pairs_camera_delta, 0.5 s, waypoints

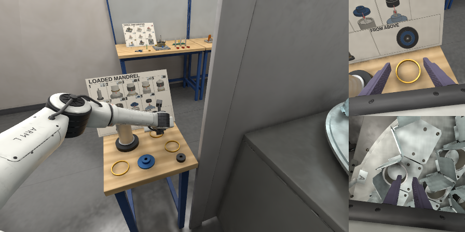R 664 168 323, 10 78 61, 80 -43 41, 29. L -96 61 848, -18 17 97, 97 -15 21, 89. Base. Camera 588, 0 -81 -59

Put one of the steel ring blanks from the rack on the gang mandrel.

R: position x=+5 y=+44 z=+33 rotation rx=-0.3 ry=-0.4 rz=+0.2 | L: position x=+1 y=+19 z=+13 rotation rx=-0.5 ry=-0.4 rz=-0.2 | base forward=+0 left=+0 turn_left=+0.0
